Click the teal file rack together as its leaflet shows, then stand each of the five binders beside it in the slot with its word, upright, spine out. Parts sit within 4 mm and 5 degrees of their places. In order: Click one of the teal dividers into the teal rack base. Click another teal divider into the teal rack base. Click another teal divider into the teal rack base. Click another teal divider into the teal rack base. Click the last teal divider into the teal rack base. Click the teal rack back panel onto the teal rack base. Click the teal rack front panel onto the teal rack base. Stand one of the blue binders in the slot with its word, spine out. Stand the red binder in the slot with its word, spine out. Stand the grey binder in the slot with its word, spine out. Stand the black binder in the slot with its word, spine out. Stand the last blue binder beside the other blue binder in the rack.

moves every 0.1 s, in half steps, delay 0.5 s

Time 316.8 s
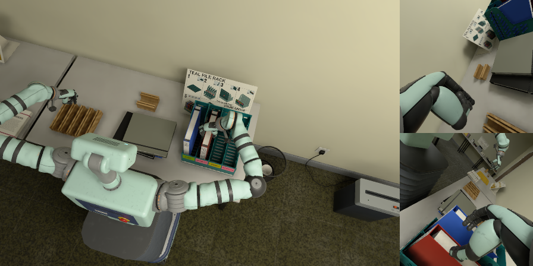C564 R527797390501600500404501527044t513511605i518567605m504568605e572758312 L362792427501600499428500430000t518463568i514460605m506463562e315730346

B485458499
B489469499
B494483500
hold
hold
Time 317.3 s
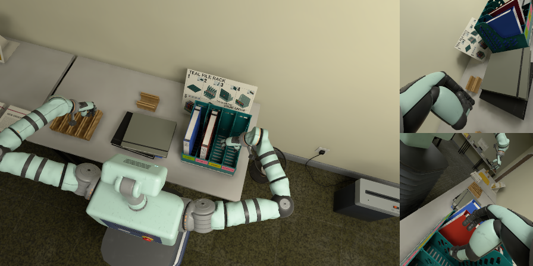C564 R552798372500600501404499528044t513511605i518567605m504568605e592758298 L387790410500600500428500431000t518463568i514460605m506463562e335730333

hold
hold
hold
hold
hold
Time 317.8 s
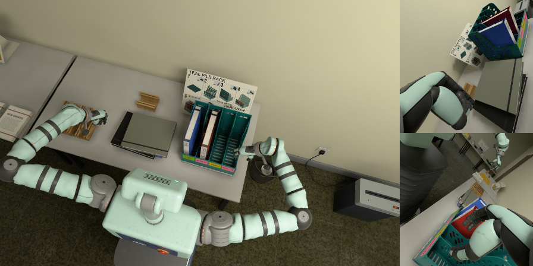C564 R564798363500600501404500528044t513511605i518567605m504568605e604758290 L399791402500600500428500431000t518463568i514460605m506463562e347731325

hold
hold
hold
R489500497504494499500t500496500i500504500m500504500 L512504505
R476506496507486496500t500490500i500510500m500510500 L530512512501500498500
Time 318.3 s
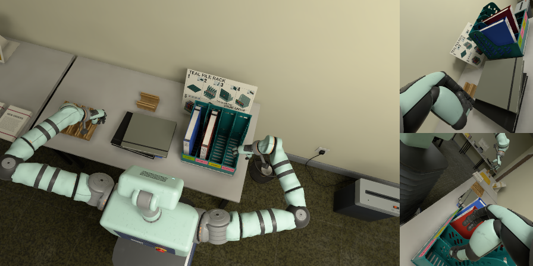C564 R564797364500600501404500528044t513511605i518567605m504568605e604758289 L398791402500600500428500431000t518463568i514460605m506463562e347730324

R459512495512476492500t500487500i500513500m500512500 L550526523503500495500
R442516494518466491500m500509500 L566542535505500495500
R430516495522460490500 L574550541505500495500
R426514496523456487500 L577550545504500493500
R426516494523456487500 L579550544504500493500
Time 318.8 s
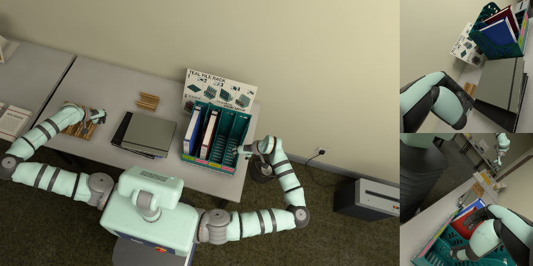C564 R562798364501600502403500525048t513509605i518570605m504570605e604758291 L400792403500600500428500431000t518463568i514460605m506463562e347732328

R427518494521456488500 L577550545507500494500
R429520493521456488500 L580550548507498494500
R431522493522456490500 L581552552506498492500
R431520493524456489500 L581556550506500492500
R429518491524456489500 L577558545507500494500
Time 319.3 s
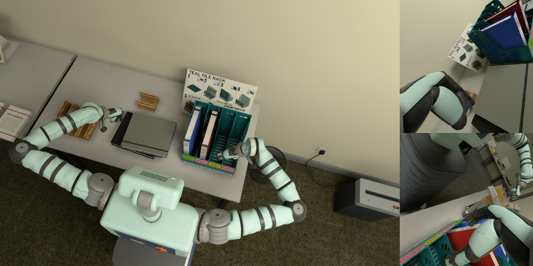C564 R544803364508597522401510490071t513497605i518581605m504580605e602763299 L419805414506600502428506431000t518463568i514460605m506463562e350747350

R427518492521456488500 L577554543507500494500
R423518493521456488500 L580550546506500492500e570558549
R424516495524456489500 L585550549506498492500
R428516496524456489500 L587552548507498494500
R430520495521456488500 L578550546507500494500
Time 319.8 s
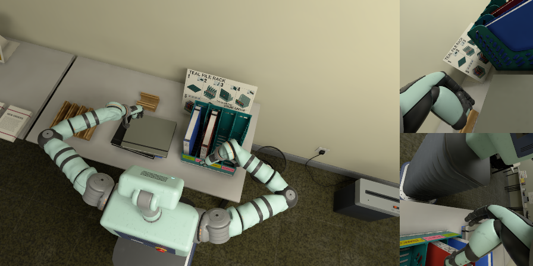C564 R527809363505590543413526457071t513497605i518581605m504580605e599767310 L440819427512599505428512431000t518463568i514460605m506463562e360762366

R430520497521456488500 L566542543507500494500
R430520497524456489500 L549532532
R430518495524456489500 L531520520503498497500
R434518494522458490500 L515508508
R443518496520462490500
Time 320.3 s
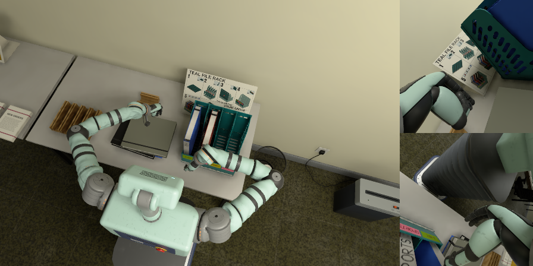C564 R503815363491577563445549432071t513497605i518581605m504581605e584770332 L465836442519598509429519432000t518463568i514460605m506463562e385781380

R457514496514472492500 L499496498
R472508496509482495500
R486504496
R499498496502498499500
hold
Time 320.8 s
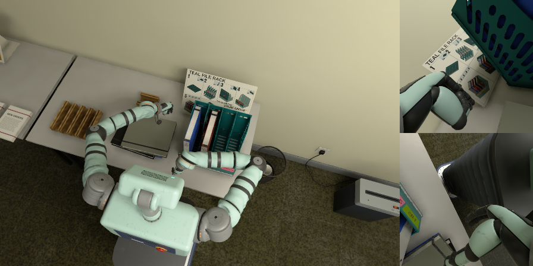C564 R484821363471565571481569430071t513497605i518581605m504581605e568770345 L475843449522597511430523432000t518463568i514460605m506463562e395786382

hold
hold
R499498498
L500508494
L504528491
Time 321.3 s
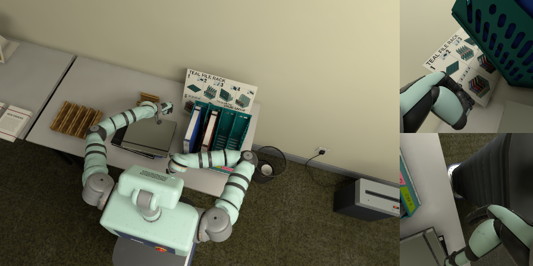C564 R478823363465561571492573433071t513497605i518581605m504581605e564770348 L474843449522597511431523432000t518463568i514460605m506463562e395786382

L505548488502500501500
L505566488
L501564489
L498544486
L500524477
L499510467
